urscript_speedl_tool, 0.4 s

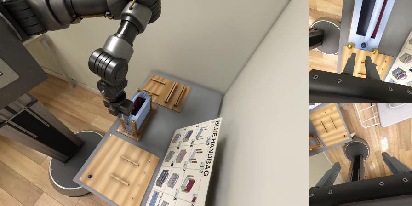R -399 278 5, 0 100 0, -53 0 -85, 110. L -129 551 312, 0 100 -1, 90 0 -43, 26. Camera 735, 2 82 57, 100 -2 0

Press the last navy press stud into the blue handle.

speedl(in_tool([0.000, 0.000, 0.000, 0.00, 0.00, 0.00]), a=5) # right
rq_move(0) # right
speedl(in_tool([-0.230, -0.037, 0.087, -0.01, 0.00, -1.19]), a=5) # left
rq_move(195) # left
